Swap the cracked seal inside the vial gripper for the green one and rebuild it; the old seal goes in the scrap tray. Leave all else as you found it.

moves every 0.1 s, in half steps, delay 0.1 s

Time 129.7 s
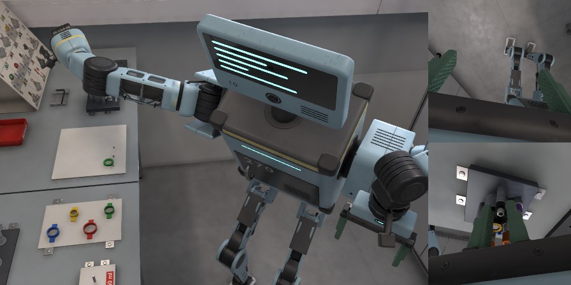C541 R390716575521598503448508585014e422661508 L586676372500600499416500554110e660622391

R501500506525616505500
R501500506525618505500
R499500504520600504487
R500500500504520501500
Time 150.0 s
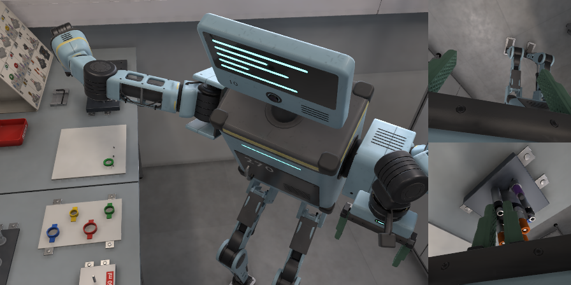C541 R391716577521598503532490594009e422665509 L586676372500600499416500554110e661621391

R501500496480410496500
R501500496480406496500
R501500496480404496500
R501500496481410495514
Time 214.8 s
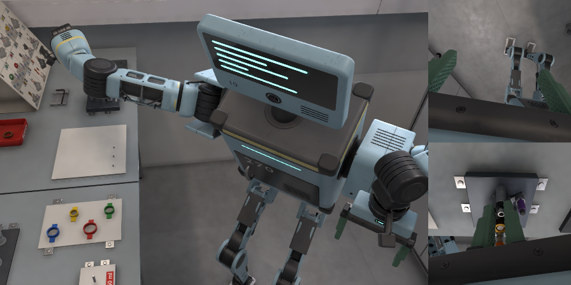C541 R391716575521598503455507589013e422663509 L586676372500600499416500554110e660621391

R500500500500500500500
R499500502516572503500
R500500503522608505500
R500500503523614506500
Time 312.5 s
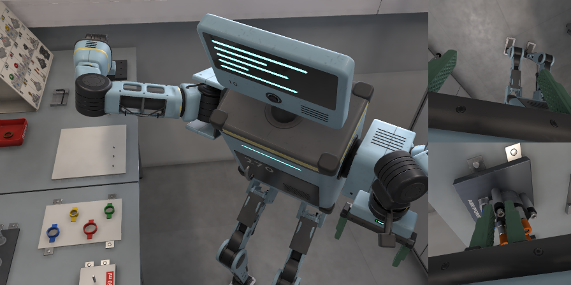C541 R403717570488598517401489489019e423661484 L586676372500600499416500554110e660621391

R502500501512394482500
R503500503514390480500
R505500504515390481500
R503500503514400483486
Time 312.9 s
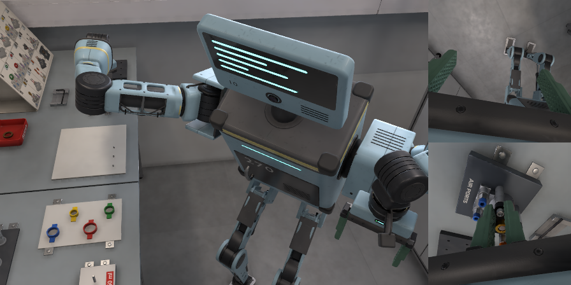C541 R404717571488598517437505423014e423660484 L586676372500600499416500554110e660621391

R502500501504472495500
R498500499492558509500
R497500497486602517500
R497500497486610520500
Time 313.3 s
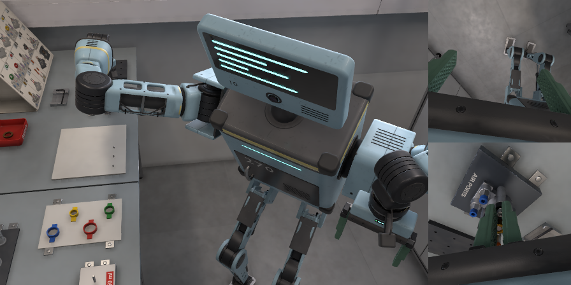C541 R404717571488598517436505423009e423660484 L586676372500600499416500554110e660621391

R496500499486610520500
R496500499485608519515
R498500499492552509505
R502500501505464494500
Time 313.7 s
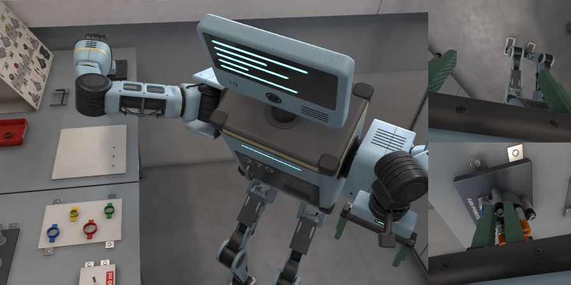C541 R403717570488598516401490489019e423661484 L586676372500600499416500554110e660621391

R500500500511408486500
R503502503514392483500
R503500503515390481500
R503498503515388481500
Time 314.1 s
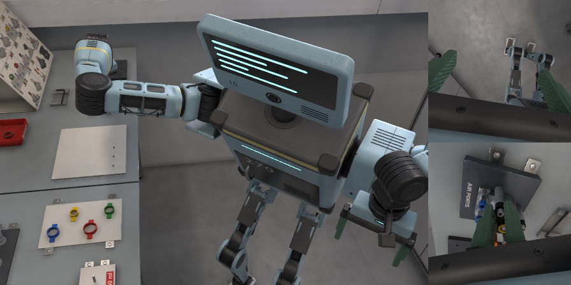C541 R404717571487598517428502431014e423660484 L586676372500600499416500554110e660621391

R502498504510424488486
R502500501499510502500
R498502496490580512500
R497502497486606517500
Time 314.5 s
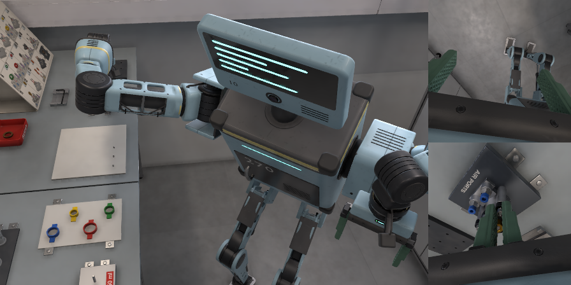C541 R404716571487598517447507416009e423660485 L586676372500600499416500554110e660621391

R497502497485610519500
R496500499486610520500
R496500499488596518514
R500500500496518505505
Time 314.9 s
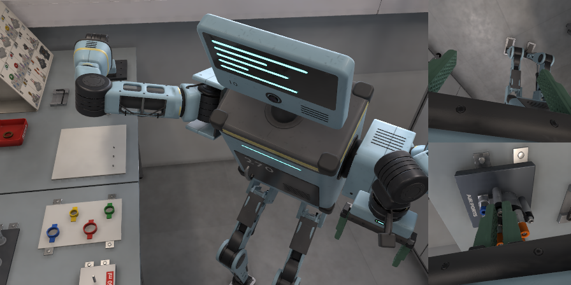C541 R403717570488598517402491481009e423661484 L586676372500600499416500554110e660621391

R503502500509436489500
R502502501514396483500
R503500503514390480500e502488504
R503498503514390480500
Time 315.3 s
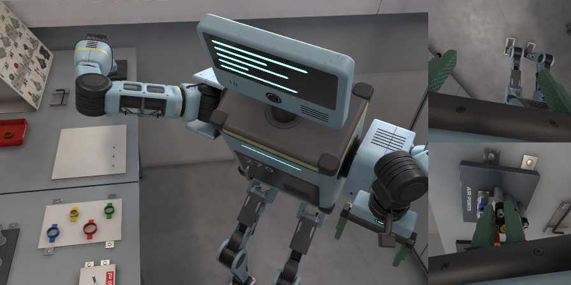C541 R404717571487598517420500440014e423661484 L586676372500600499416500554110e661621391

R502498504514392483486
R500500503506454492500
R498500499495540506500
R498502496489590514500
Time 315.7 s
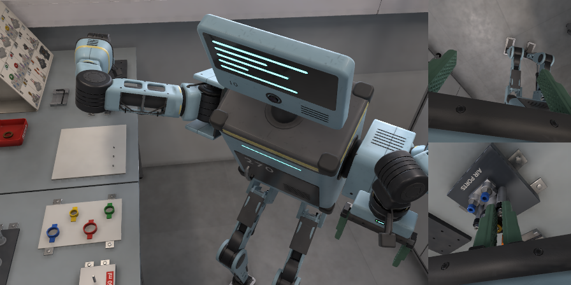C541 R404717571488598516457510410009e423659485 L586676372500600499416500554110e661621391

R497502497488604518500
R497500497488606518500
R496500499488604518500
R497500500490572512500
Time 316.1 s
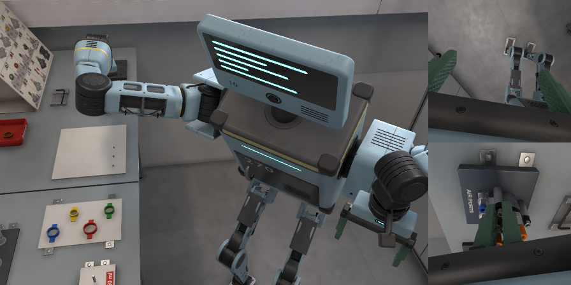C541 R403717571488598517406494466009e423660484 L586676372500600499416500554110e660621391

R498500499495532506500
R500500500
hold
R500500500499498502515
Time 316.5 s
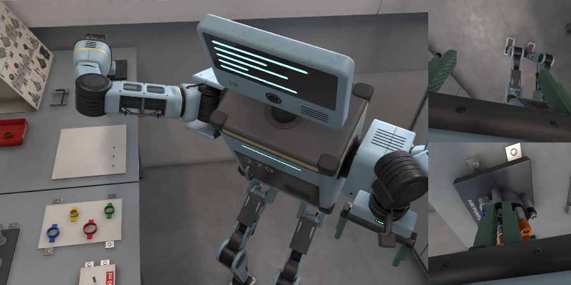C541 R403717570488598517401490489009e423661484 L586676372500600499416500554110e660621391

R502500501504468495505
R503500503510426488500
R500500500513400485500
R502500501514396483500
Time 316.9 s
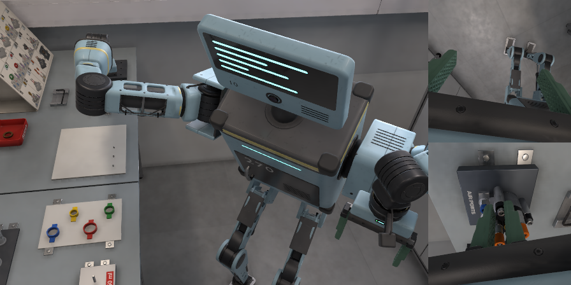C541 R403717571488598517411497454014e423661484 L586676372500600499416500554110e660621391

R503500503514396483500
R503500505512398482486
R502500501505458494500
R498500499494544508500
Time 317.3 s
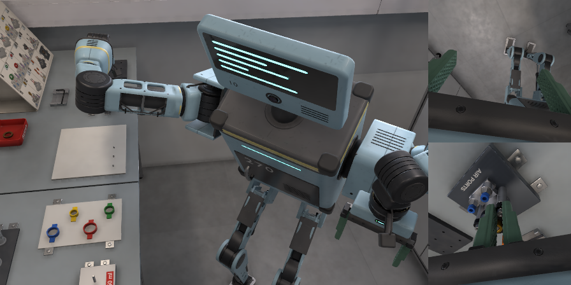C541 R404717571488598516464511407009e423659485 L586676372500600499416500554110e660621391

R497500497487596515500
R497502497488610518500
R497500497486612520500
R496500499486610520500
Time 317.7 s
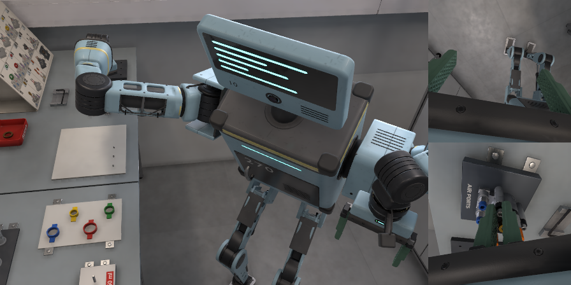C541 R403717571488598517413498451009e423660484 L586676372500600499416500554110e660621391

R497500500490568512514
R502500501501482498505
R503500500510416488500
R500500500514390483500
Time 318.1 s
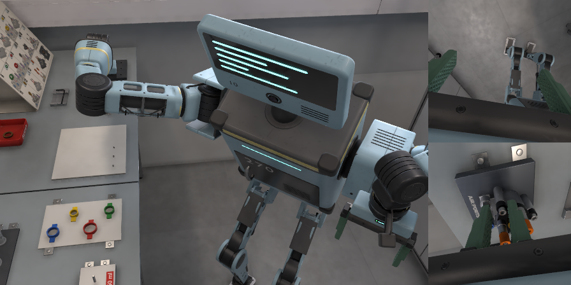C541 R404717571487598517405493470016e423661484 L586676372500600499416500554110e660621391

R503500503515388481500
R505500504514390480500
R502500504511412483486
R499500502501490498500
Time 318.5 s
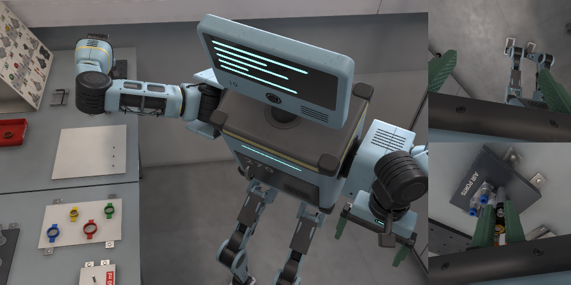C541 R404717571488598516457509410010e423660485 L586676372500600499416500554110e660621391

R497500497493568512500
R497500497488604518500
R497500497486610520500
R496500499486612520500
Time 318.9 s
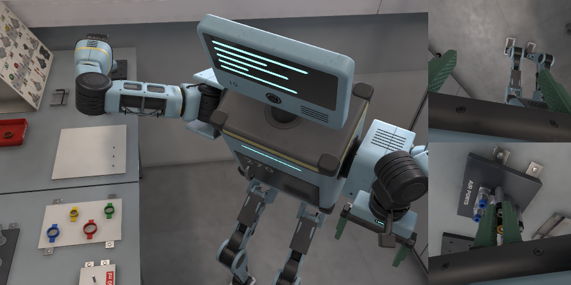C541 R403717571487598517420500440009e423660484 L586676372500600499416500554110e660621391

R496500499486606517514
R498500499495536506505
R502500501506448492500
R502502501513400485500
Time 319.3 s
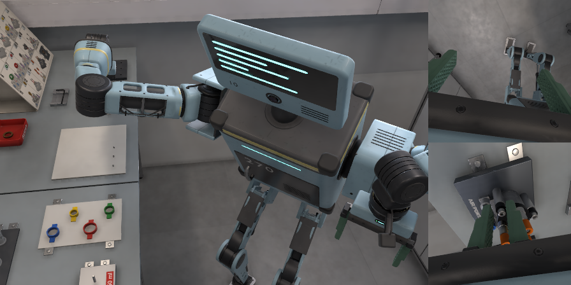C541 R403717571488598517402491481014e423661484 L586676372500600499416500554110e660621391

R503502503515390481500
R503500503514390480500
R503498503514390480500
R503498503508438491486
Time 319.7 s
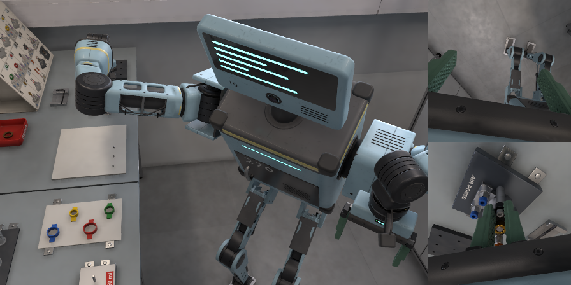C541 R404717571488598517447508415014e423660484 L586676372500600499416500554110e660621391

R500500500496526505500
R497502497489588514500
R497502497488610518500
R497500497486612520500
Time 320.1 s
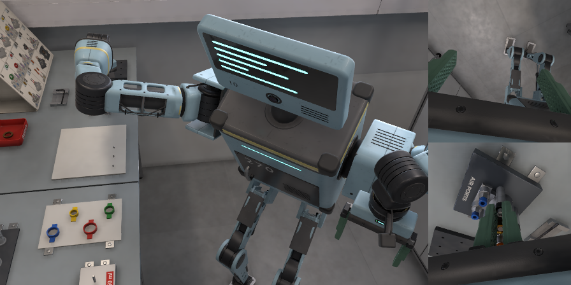C541 R404717571488598517428503431009e423660484 L586676372500600499416500554110e661621391

R496500499486610520500
R497500500489582514514
R500500500499500502505
R502500501509426489500
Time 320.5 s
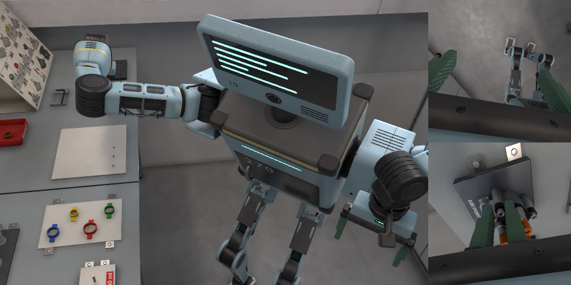C541 R403717571488598517401490489021e423662484 L586676372500600499416500554110e660621391

R502500501514394483500
R503500503515388481500
R503500503514390480500e502486504
R503498503512400482486
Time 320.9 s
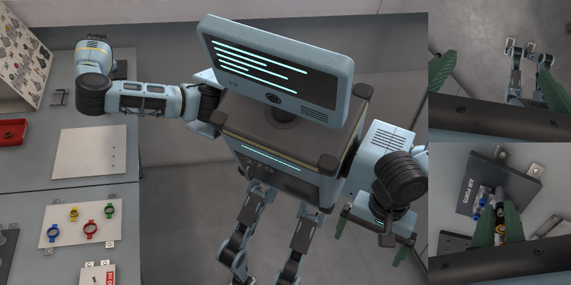C541 R404717571487598517437505422014e423661484 L586676372500600499416500554110e660621391

R502500501504472495500
R498502499494558511500
R498502496488602518500
R497502497485610519500
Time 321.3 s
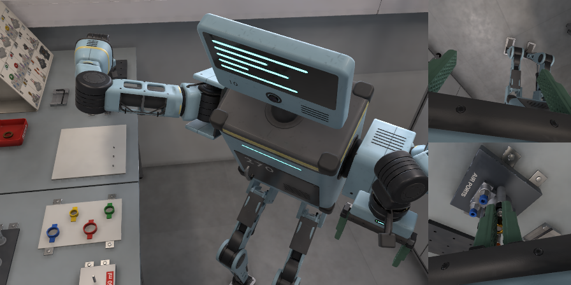C541 R404717571487598517437505423009e423659484 L586676372500600499416500554110e660621391

R497500497485610519500
R496500499485610519514
R497500500494554511505
R502500501504464495500
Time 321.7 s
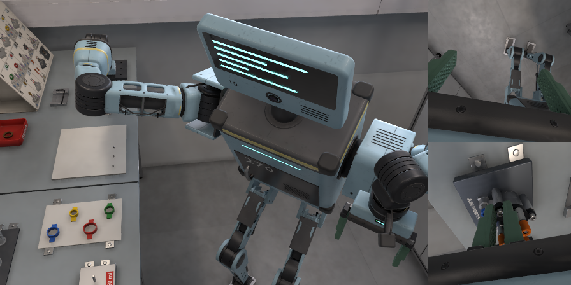C541 R403717571488598517401490490018e423661484 L586676372500600499416500554110e660621391

R500500500511406486500
R503500503515392481500
R503500503515390481500
R503500503514390480500
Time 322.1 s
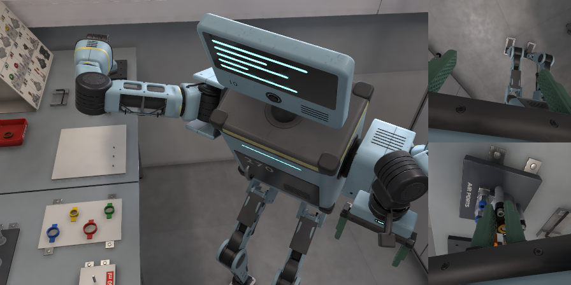C541 R403717571487598517428503431014e423660484 L586676372500600499416500554110e660621391

R503500503509424486486
R500500500499508502500
R498500499491580514500
R497500497488606518500
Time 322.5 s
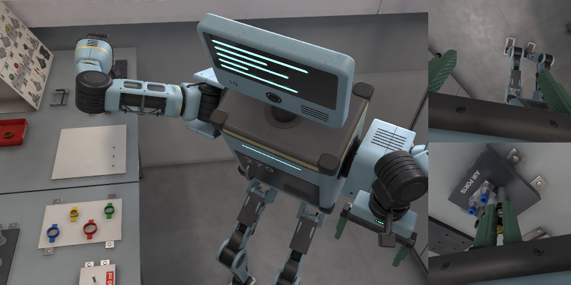C541 R404717571487598517447507416009e423659485 L586676372500600499416500554110e660621391

R497500497486610520500
R496500499485610519500
R496500499486596517514
R500500500497518503505
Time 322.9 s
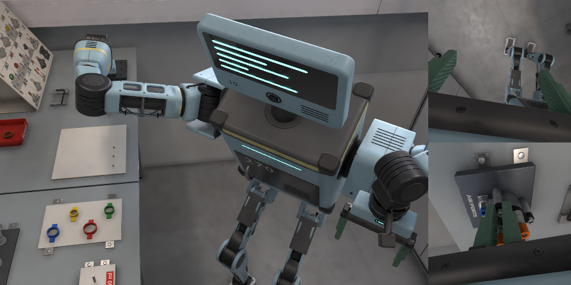C541 R403717570488598517402491481010e423661484 L586676372500600499416500554110e660621391

R503500500508436491500
R500502500513396485500
R503500503515388481500
R503500503515388481500
